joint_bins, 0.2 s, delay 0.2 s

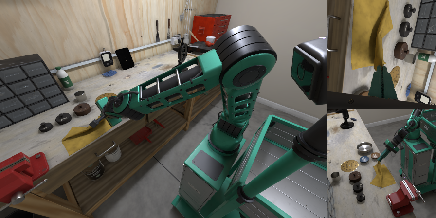R joints -90 29 -44 107 20 17 -48, 790 387 77, 76 3 -65, 65 2 76, 2. Camera 217 508 556, 52 -54 -67, -72 -69 0

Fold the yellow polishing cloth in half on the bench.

136 133 129 124 122 125 128 0
